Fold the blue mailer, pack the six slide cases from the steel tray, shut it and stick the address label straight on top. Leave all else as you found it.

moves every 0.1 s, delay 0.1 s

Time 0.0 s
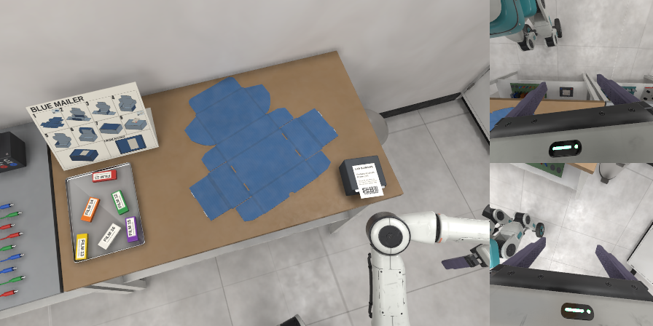C569 R658753281500600500590500544128e585702287 L436731215500600500410500456128e423683143

hold
B504500499
B514500495
B527500491
B540499486
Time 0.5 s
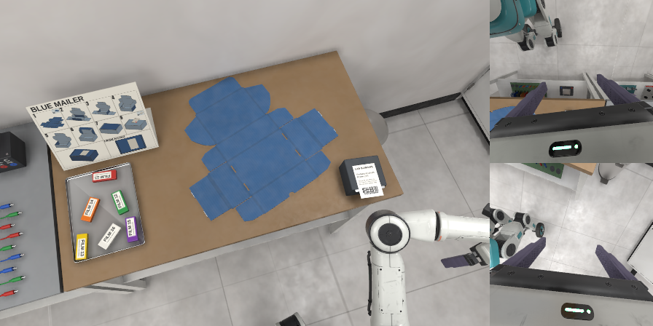C569 R657753283500600500590500543128e584702289 L435730218500600500410500457128e422683146

B550499483
B557499480
B561499479
R500500500 B562499479
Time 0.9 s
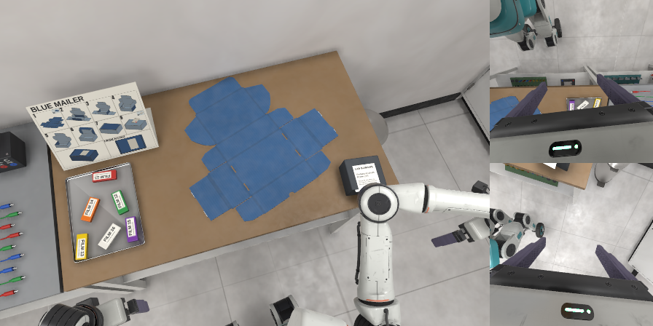C569 R653753297500600500592500538128e581702305 L428731245500600500408500462128e412683170

B559499480
B553499482
B544499485
B533500488
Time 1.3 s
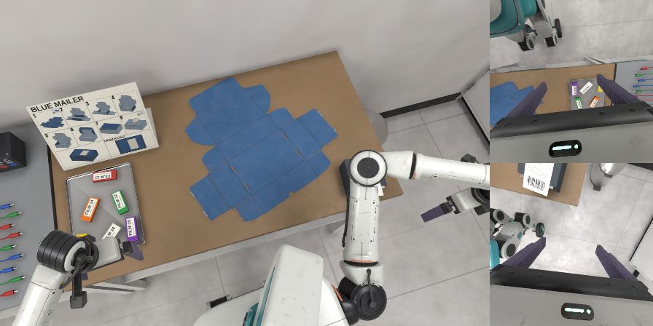C569 R650753314500600500594500533128e579702326 L422731274500600500406500467128e401683202

B520500493
hold
hold
hold
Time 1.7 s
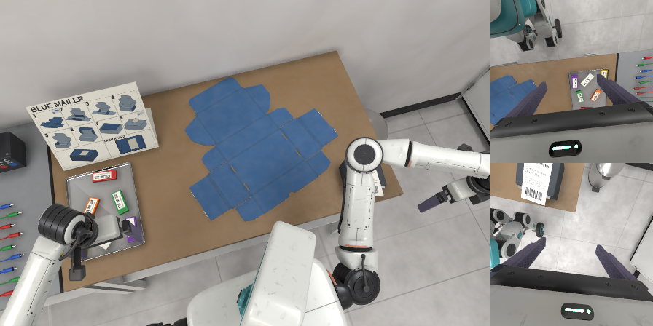C569 R649753318500600500595500531128e578702334 L420731283500600500405500469128e398683214

hold
hold
hold
R500500500
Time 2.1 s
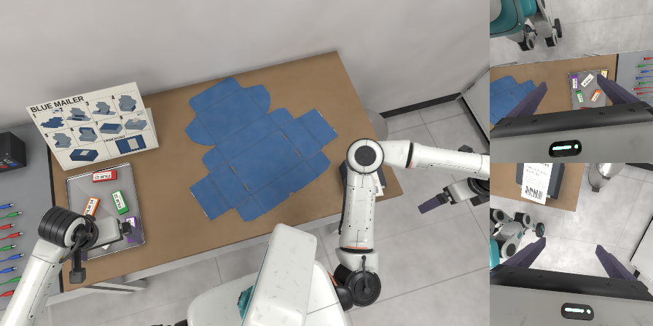C569 R649753318500600500595500531128e578702333 L421731282500600500405500469128e398683214

hold
hold
hold
R486494480482497503460e489494498 L507520511506495485460
R473486460465494506460e479498500 L513539523511490469460
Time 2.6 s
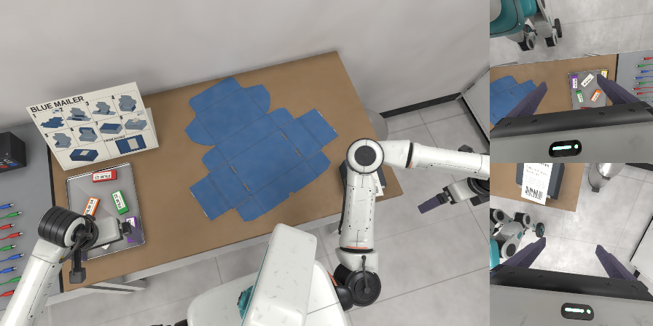C569 R649753318500600500595500531128e578702333 L421731283500600500405500469128e398683214

R467473456458494507460e480513505 L515543528512487462460
R468465460457497506500e484526509 L520536529512485462500
R472457468457501505460e486531509 L524529530511483463500
R474449477458503502460 L523523529509482464500
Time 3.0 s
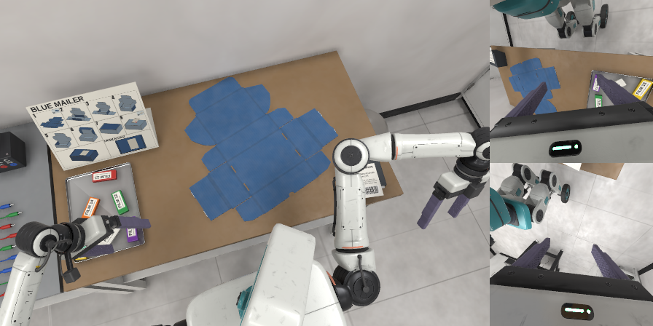C569 R637743301493584447592526530096e569707335 L428747293547586520425551457128e385709208

R477442486459503499460 L520518528507482464500
R481437494460502497460 L518513528505482465463
R480435504463503496460 L516509527503482467500
R477437511467505496479e502526503 L515507526501484469500
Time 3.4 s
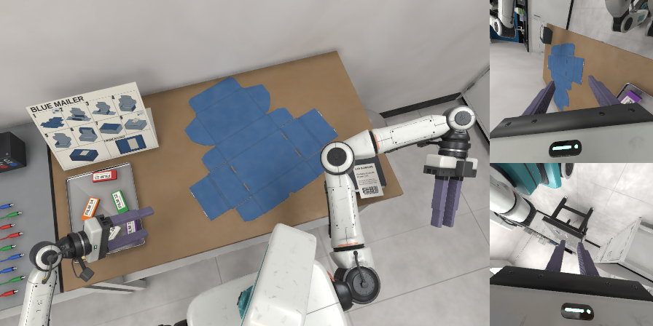C569 R627719294491540409593537507021e566720338 L437755306575549544475583450080e384737202

R476448513474506496500e514541503 L513505522499488474500e504517496
R478459514481506497500e528551501 L511502518498491480500e503514500
R478465514485507498500e537548497 L511502515498493484500
R472462515486509498500e545536494 L514501517497494483500
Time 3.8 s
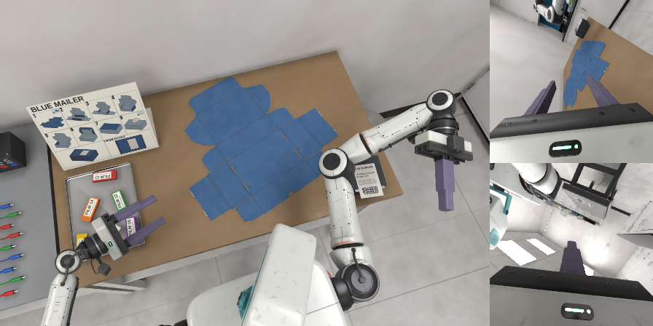C569 R618696299486503401594531488000e571735339 L442758315578519559519584449080e386748200

R464458518487512497500e538518494 L519501520494496481500
R460460518491515498500e533501495 L525500522493499483500
R459464516496516498500e532491495 L528500521492501486500
R460470514500517499500e540489491 L531500519490504491500
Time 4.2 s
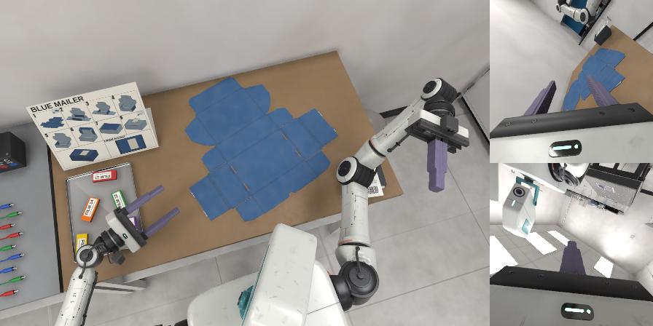C569 R604679306470488405592524468000e587743337 L451758324578503563542572444080e388758207

R461477513503517500500e544487488 L533501517489506495500
R464485514505517500500e547484484 L532504516488507500500
R467492517506517500500e546483480 L529507514487507503500
R472500520507517501500e545482477 L525509513486507506500
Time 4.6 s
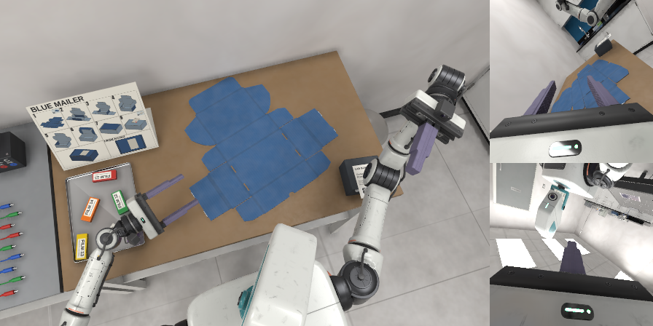C569 R587669312449492414582525449000e604737332 L465758331583505555543558431080e388763222

R478508524507517501500e540485476 L521511513484506509500
R483515527506517500500 L516513513484504510500
R488521529506517499500 L511514512484502511500
R489528531506515497500 L507516511483501512500
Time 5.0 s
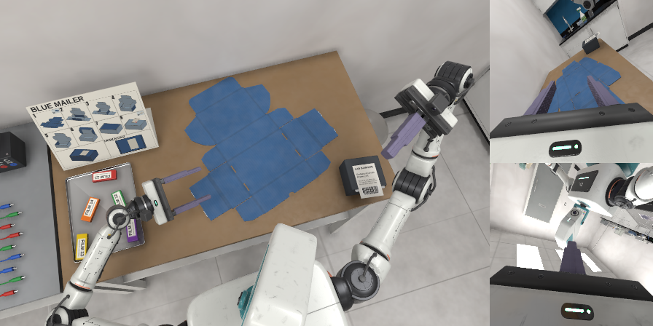C569 R577672322430500429568531433000e619731324 L475763337586525544530544416080e387758239

R492535532505514495500 L505514511483499513500
R492542532504513493500 L505513510484498513500
R490549532503511489500e524482475 L505513509484497513500e503489518
R488555530502508485500e519478479 L506513508484497512500e511481532
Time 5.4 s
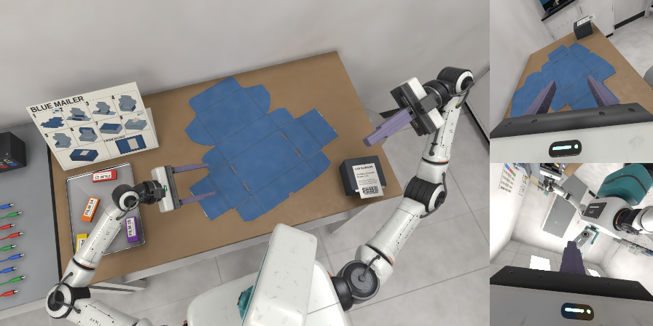C569 R573687336417509445555533423000e626731318 L478769342579550535524527407080e389750253

R488565530501507481500e511485488 L508511506484497512500e513479534
R488572530500506478500e501492498 L510509505485496512500
R487567524501503477500e494494507 L511510503485496512500
R486563519502501476500 L511509501486496512500
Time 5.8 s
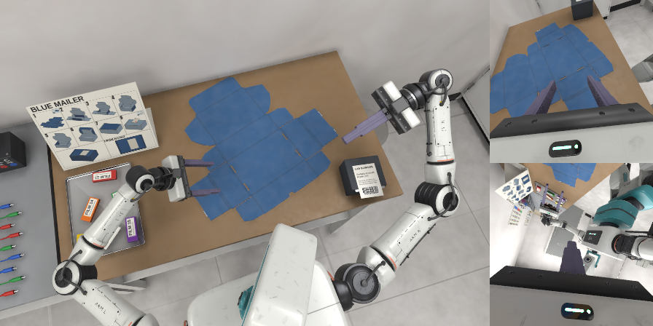C569 R567712348418531453554520418000e630725313 L481774345567570524526509404080e395743267

R487562518502501475500 L511508500488496512500
R486561522503502474500e485497513 L510508499489495513500
R485558526506503475500e484494513 L509507498490495514500
R486554529509504476500 L507506497491495514500
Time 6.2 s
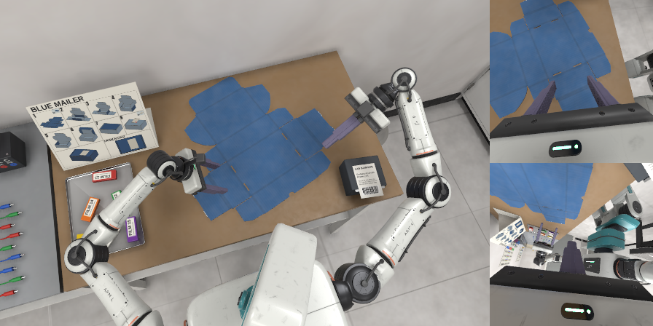C569 R562740357434560455557501418000e624725319 L486778345551585512532495405080e404735279

R489551529511503476500 L505505497492494514500
R492547530512502477500 L503504498493493514500
R494542531514500478500 L502502498494493514500
R496537531515499478500 L501501498495493515500
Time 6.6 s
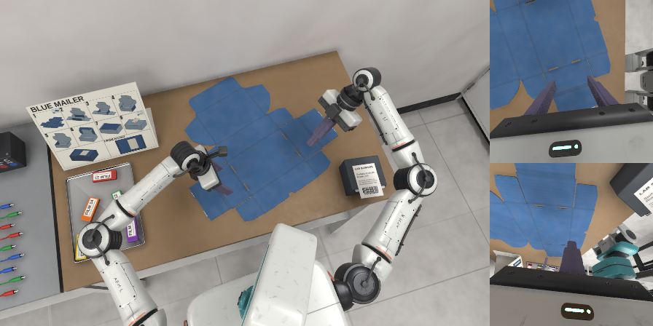C569 R557762369458585468553494416000e616723325 L488780344532595505542491410080e414728288

R497531531516498479500 L500501499496493515500
R497524532517497481500 L498500500497493515500
R497519533518495482500 L496498500498493514500
R498512525514496487500 L496497499499495510500
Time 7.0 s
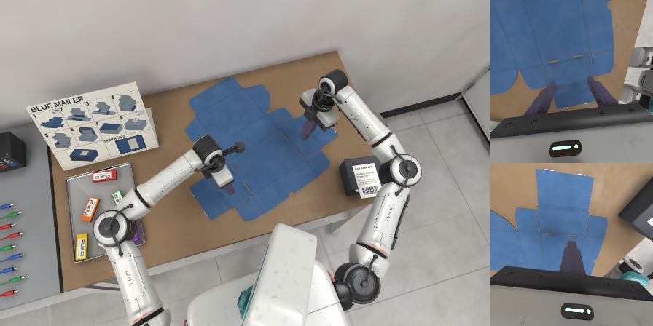C569 R555776383488599488554496416000e606722331 L488781343510600500553495415080e425721293

R499504511 L498498500500497505500
L500500500
hold
hold
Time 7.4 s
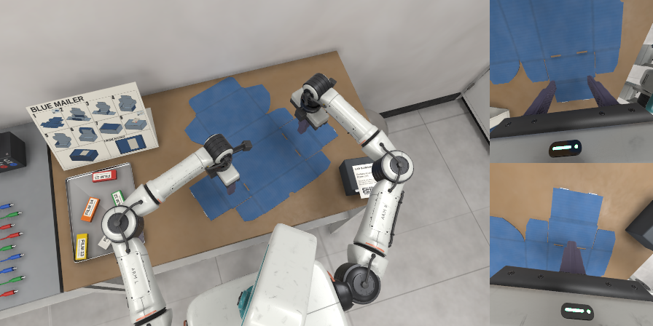C569 R555779390500600500557500418000e602721332 L487780343500600500558500418080e430718295

R499500500500500500500
R500505500 L500504500
R501521500 L501519500
R502536500 L502534500
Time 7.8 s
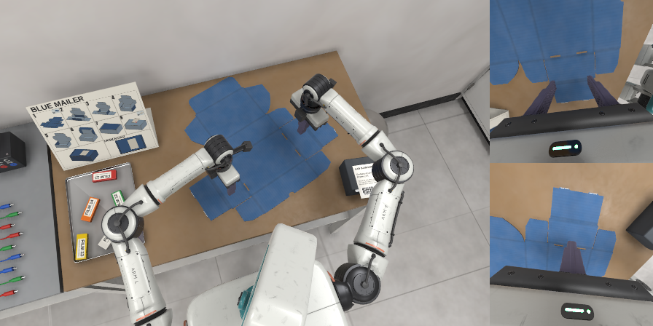C569 R555781390500600500557500418000e602722332 L487782343500600500558500418080e430718295

R501538501 L502536500
R501530501 L501529500
R501521500 L501521500
R500515499 L501514500
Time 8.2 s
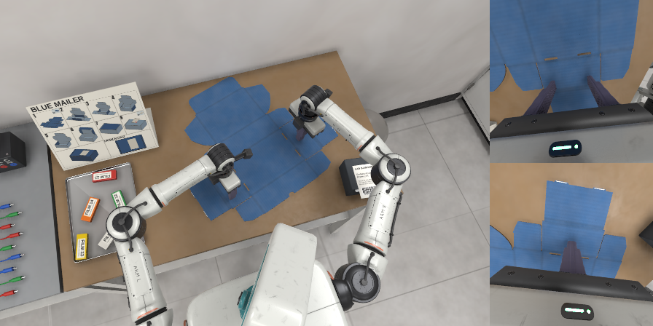C569 R555796390500600500557500418000e604728332 L488796343500600500557500418080e430725296

Re500500500 L500507500
R500505500
hold
hold
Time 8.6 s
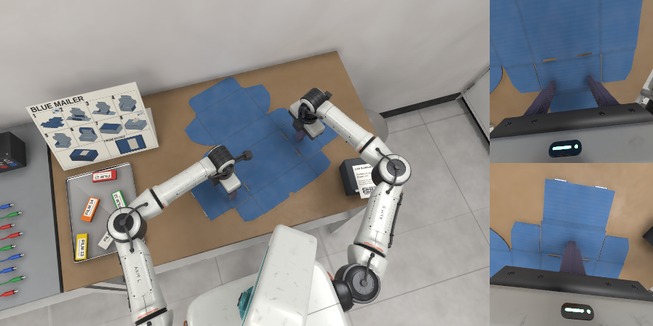C569 R555797390500600500557501418000e604728332 L488797343500600500557500418080e430727296

R499505498 L497505500500501500500
R497505496499501500500 L494505499
R493505491499502500500 L489505497500502501500
R489505486499503500500 L483505496499503501500
R486505482499504500500 L478505494499505501500
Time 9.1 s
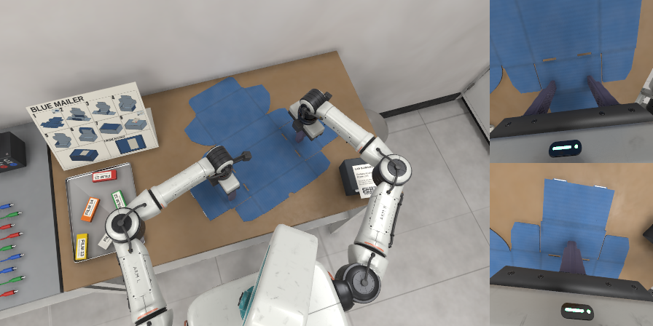C569 R554797389500600501556501417000e604728332 L487797342501600501556500417080e428727295

R483505480499505500500 L475505493500505501500
R480505477498505500500 L471505492500505501500
R479505475498506501500 L469505492499506501500
R477505473498506501500 L467505492499507501500
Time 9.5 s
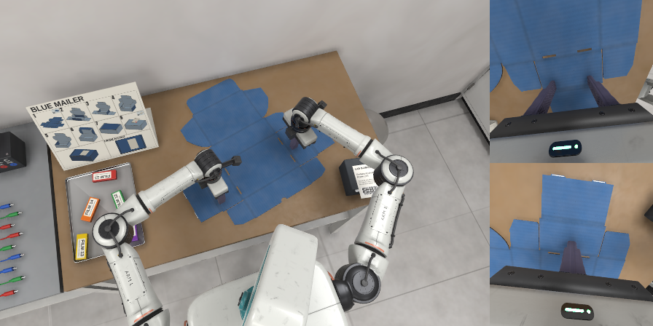C569 R549797381501600501550501413000e605728332 L478797340501600501550500414080e420727291

R478505472499506500500 L468505492500507501500
R477505473499506500500 L467505491499507501500
R478505474499506501500 L468505491499506501500
R480505475498506500500 L471505493500506501500
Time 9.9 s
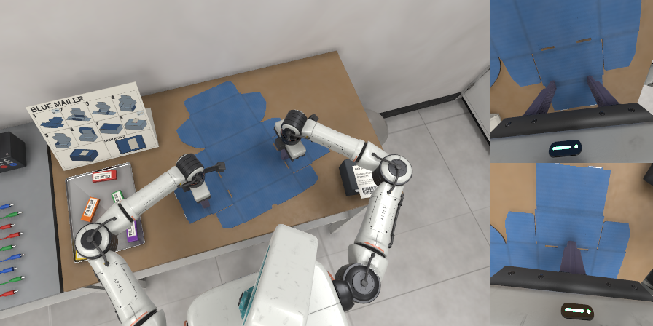C569 R540797371500600502541501409000e604728332 L466797336501600500541500409080e410727285

R482505477498505500500e493499503 L473505493499506501500
R483505481499504500500e492497503 L477505494500504501500
R486505484499503500500 L482505495500503501500
R490505488499502500500 L486505496499503501500
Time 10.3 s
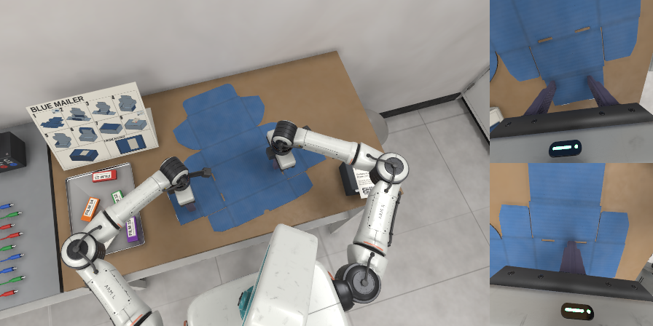C569 R532797362500600501534501406000e602727333 L456797334501600501535500406080e404727279

R493505491 L490505498
R495505494
hold
R498505497498500500500
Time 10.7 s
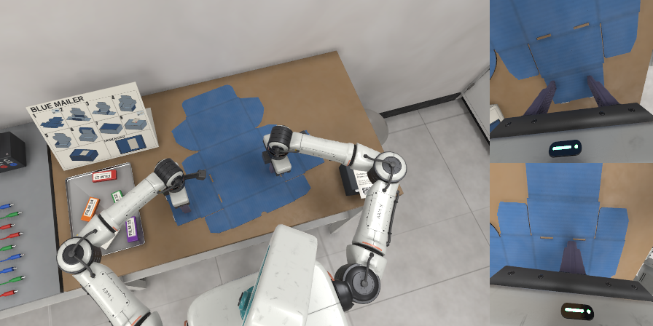C569 R530797359500600502532501405000e600727334 L453797333501600500532500405080e402728277

hold
R498505497 L496505499
R496505496499500500500 L494505499500501501500
R493505494499501500500 L490505499
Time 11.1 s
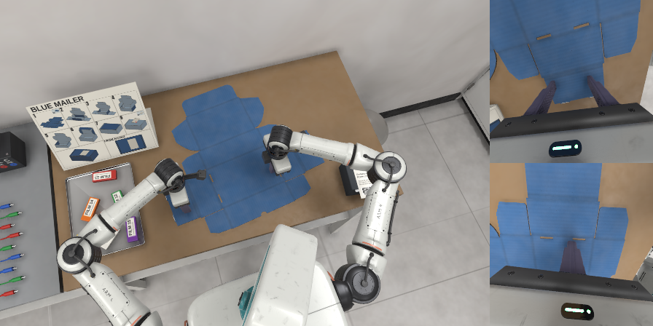C569 R530797359500600501532501405000e600727334 L453797333500600500532500405080e402728277

R489505490499502500500 L485505498500502501500
R485505487499503500500 L481505497500503500500e491499490
R482505484499504500500 L477505497500505500500e489498487
R480505482499504500500 L474505497500505501500
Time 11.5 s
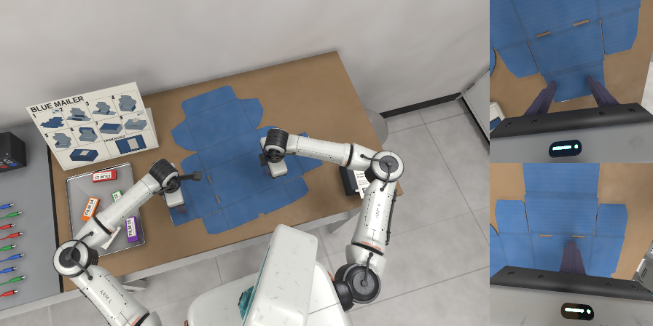C569 R526797356500600501529501404000e598727335 L448797332501600500529500404080e400727275

R478505481499504501500 L473505496499505501500
R478505482499505501500 L475505496500505501500
R480505483499504500500 L477505497500504501500
R483505485499503500500 L480505498500504501500
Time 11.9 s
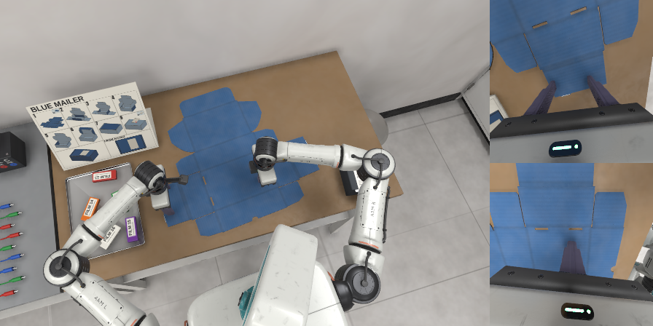C569 R519797349500600501522501402000e592727336 L439797331501600500522500402080e395727269

R487505488499503500500 L485505498
R491505491 L489505498500502501500
hold
R497505497 L495505500
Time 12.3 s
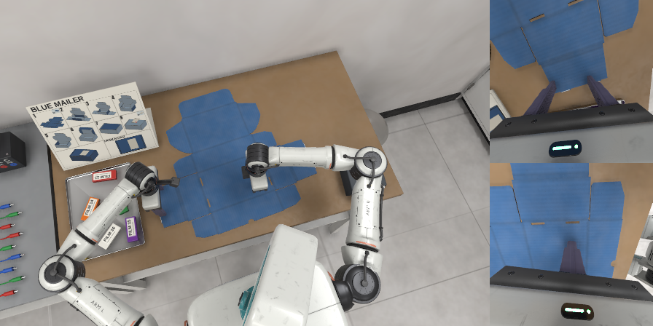C569 R514797345501600501517501402000e588726337 L433797330501600500518500402080e393727266

hold
hold
R496506497499500500500 L494506500
R493507496499501500500 L492507500500501501500
R490507495 L488507501
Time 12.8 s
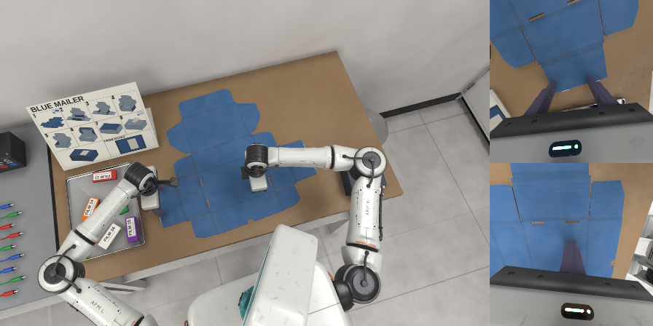C569 R513797345500600501517501402000e587727337 L433797330501600500517500402080e393727266

R487507493499502500500 L484507501500502500500
R485507493 L482507501500503500500
R485507493499502501500 L483507501
R487507494499502500500 L486507501500502501500
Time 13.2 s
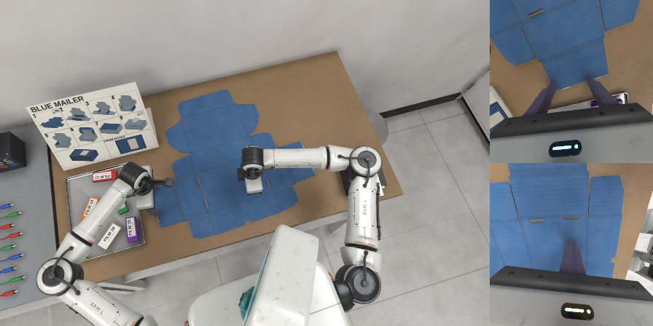C569 R509797343500600501515501401000e584727338 L428797331501600500514500401080e392728264

R491507496 L488507501
R493507497
hold
hold
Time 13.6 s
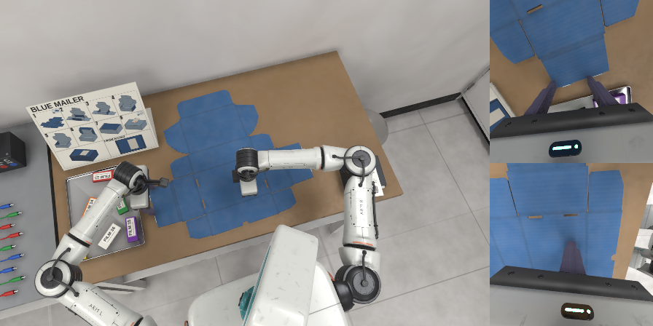C569 R506797341501600501513500401000e581727338 L425797331501600500512500401080e392728264

hold
R501490506499500504500 L501492508500499501500
R507476515498499508500 L509478518499497501500
R517474530497498514500 L522476532500494500500
R524482539496497519500 L532485541500492500500
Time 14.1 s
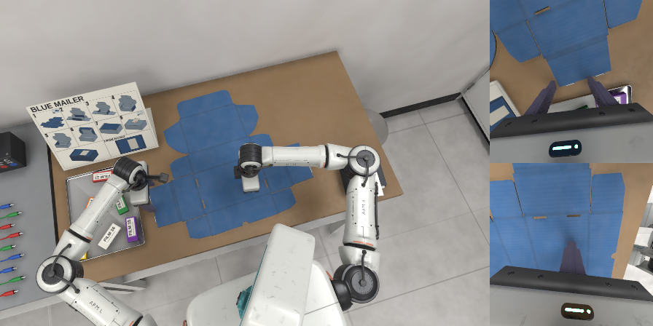C569 R507792344495600499513500401000e586726338 L426793335500600499515499401080e394726267

R526488544496496522500 L534493546499492500500
R526489545496496522500 L533495545499492500500
R526488544496496521500 L528496538500493500500
R525488544497497521500 L521496529501494501500
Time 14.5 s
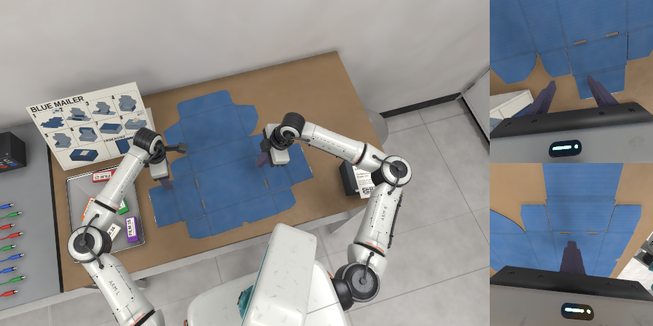C569 R518786362465593492519499402000e607731331 L440788353501600497526497404080e412724285

R522492542498500522500 L512498518
R518497539498504522500 L505499509501498500500
R511504536499510522500 L501500503
R506510534500515522500e514519488
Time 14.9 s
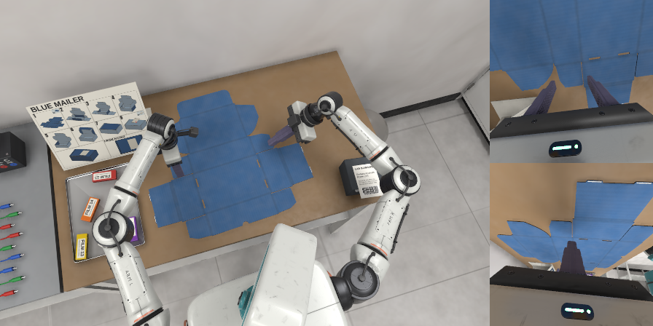C569 R528782381437577488519500402000e613738327 L447787362500600497532497405080e423724292

R505513533500517522500
R506513532500518521500
R505511528500516518500
R504508522500512515500
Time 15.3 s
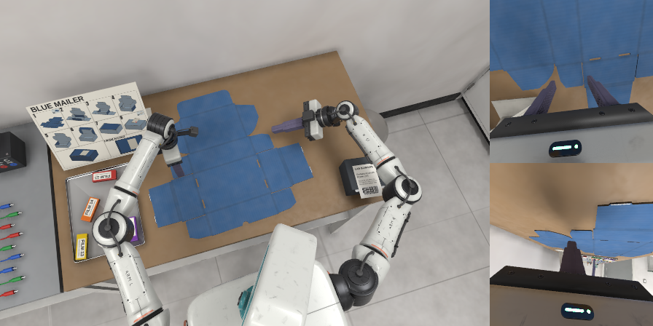C569 R530787395415552506495502400000e618747322 L447787362501600498532498405080e422724292

R502505513500507509500
R501503506500504504500
hold
R500501500
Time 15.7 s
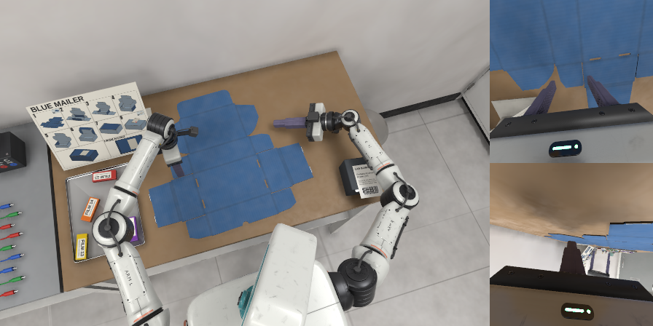C569 R532789402409539516482500402000e618753320 L447787362501600498532498405080e422724292

hold
hold
L500514500
L500527500500501500500
L500528500
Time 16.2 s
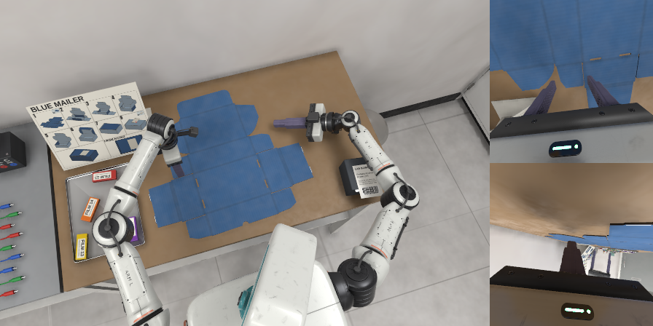C569 R532789402409539517482500402000e618753320 L447789362501600498532498405080e422725292

L500519501
L500515501
L500514500
L500514500
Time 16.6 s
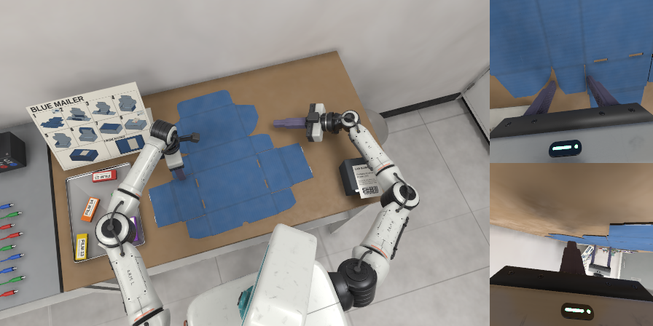C569 R532789402409539517482500402000e618753320 L447797362501600498532498405080e422729292

L500514500
hold
hold
L501514498501500501487
L501514497
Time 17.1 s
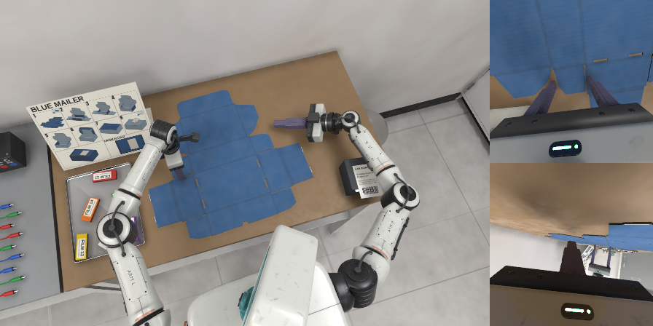C569 R532789401409539517482500402000e618753320 L447798362501600497532497405080e423729293

L501514497
L501514497502500501500
L501512497507500503500
L500510497513500505500
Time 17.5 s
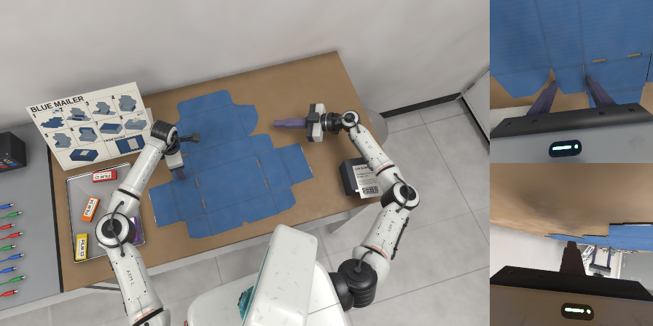C569 R532789401409539517482500402000e618753320 L447797362501600498532498405070e422729292

L500508497517500506496
L501508496517500505500e474495482
R499501501500500500500 L501510496511501503500e483498487
hold
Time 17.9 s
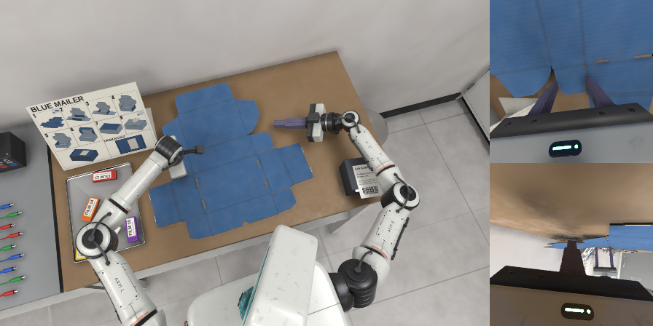C569 R532789401409539517482500402000e618753320 L447795361493598520532521408070e411726285

hold
hold
L500513497501501501490
hold
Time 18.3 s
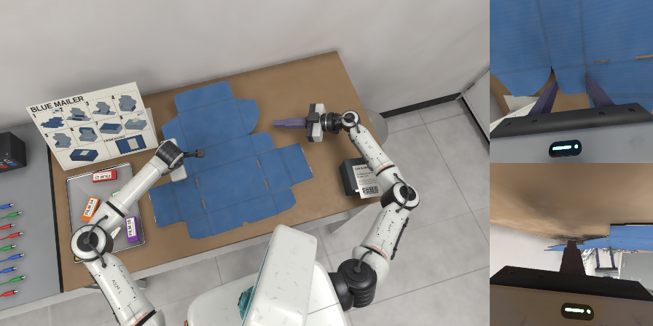C569 R532789402409539517482500402000e618753320 L447795361493597523531524408069e410725284

hold
hold
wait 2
L500513497501501501500
L501512497504501502500
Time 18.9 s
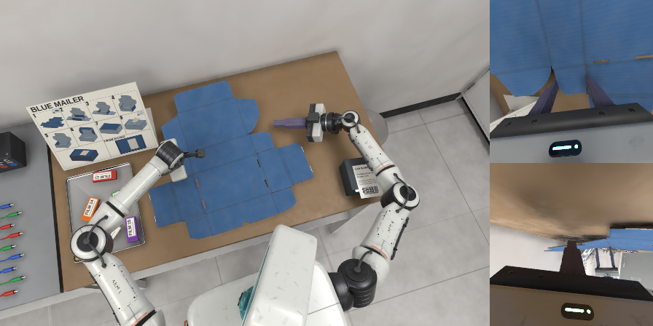C569 R532789401409539517482500402000e618753320 L447795361493597523532524408069e410725284

L501510496509501504500
L501509496512501505500
L501509495514501505500
L501509494516501505500
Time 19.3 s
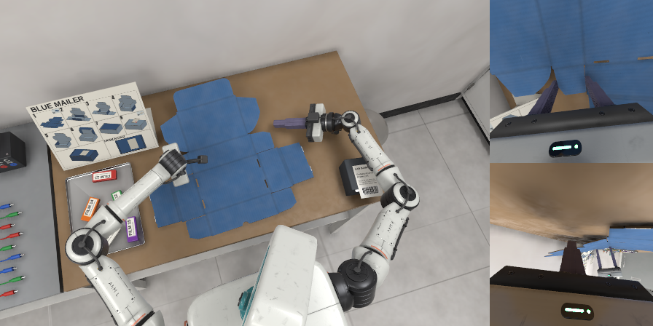C569 R532789401409539517482500402000e618753320 L447794361488593533531536412069e407724281

L501509493517501506500
L501510493516502506500
L501510493514502505500
L501512494509502503500
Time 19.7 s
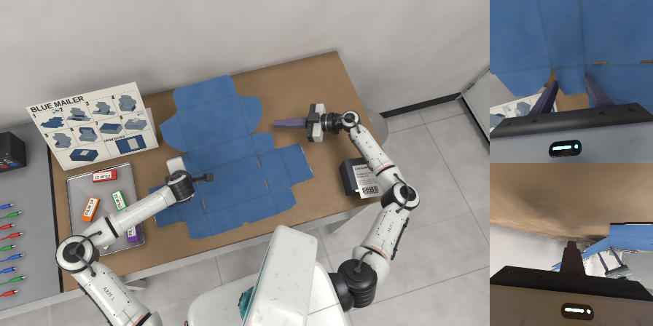C569 R532789401409538517482500402000e618753320 L448791360480580556527560424069e402724277

hold
L500515496500501501500
hold
L500515497
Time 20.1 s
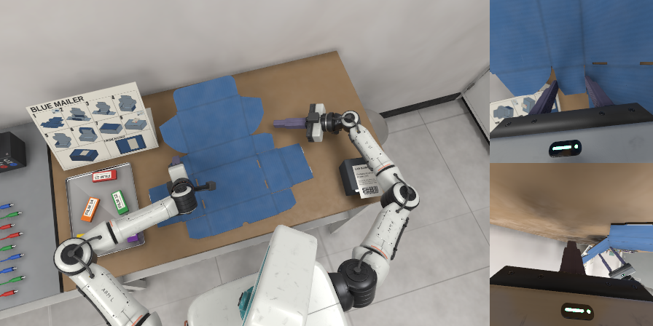C569 R532789401409539517482500402000e618753320 L448790359478574564525567430069e401726276

L500515497498501500500
hold
hold
R480507498500494502500
